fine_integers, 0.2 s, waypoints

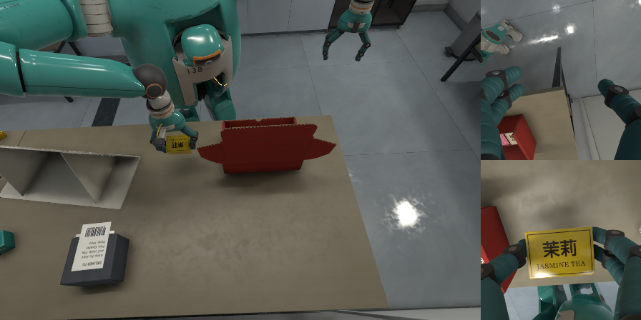R 298 -198 919, 2 -1 -100, -54 -84 0, 63, tips 0 -41 145, 12 39 146, -12 39 146. L 309 425 973, 0 0 -100, 70 72 0, 88, tips 0 53 145, 12 -52 147, -12 -52 147. Base. Camera 742 -234 1491, -45 25 -86, 53 85 -4
29752,-19759,91853,30103,-8809,324,6328,0,-4137,14529,1151,3864,14627,-1152,3938,14643,30884,42526,97274,11840,29065,-38,8768,0,5297,14546,1152,-5177,14652,-1151,-5186,14674,0,0,0

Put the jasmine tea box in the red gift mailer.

28970,-15960,92278,30312,-8273,53,4855,0,-1978,14127,1152,2126,14333,-1151,2300,14385,30809,42540,97194,11834,29085,-51,8814,0,5281,14542,1151,-5212,14650,-1151,-5221,14672,-9,22,-1
